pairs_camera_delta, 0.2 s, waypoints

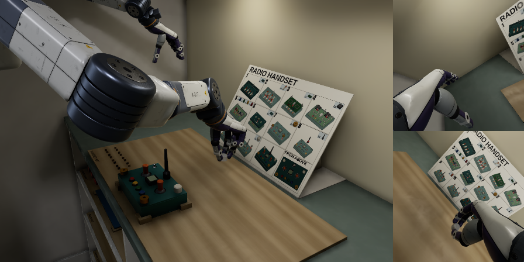R 75 64 903, 1 92 40, 70 -29 66, 12, tips 15 31 124, 24 58 125, 6 58 125, -10 40 59, -21 39 53. L -107 -279 1262, 1 92 40, -82 23 -52, 96, tips 15 12 123, 21 -106 124, 4 -106 125, -13 -106 122, -28 -104 102. Base. Camera 509, 0 -92 -39

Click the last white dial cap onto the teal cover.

R: position x=-80 y=-7 z=+4 rotation rx=-0.4 ry=+4.1 rz=+2.5 grip=-12 thumb thumb_x=+1 thumb_y=+11 thumb_z=-3 index index_x=-1 index_y=-5 index_z=-2 middle middle_x=+0 middle_y=-5 middle_z=-2 ring ring_x=+0 ring_y=+1 ring_z=-1 little little_x=+0 little_y=+0 little_z=-1 | L: position x=+0 y=+0 z=+0 thumb thumb_x=+0 thumb_y=+0 thumb_z=+0 index index_x=+0 index_y=+0 index_z=+0 | base forward=+0 left=+0 turn_left=+0.0
